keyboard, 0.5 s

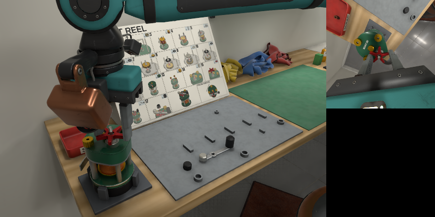R -96 257 375, 0 100 0, 97 0 -24, 46. Camera 409, -1 49 87, 100 2 0

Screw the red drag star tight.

> a3 r1 s2 e59 x6
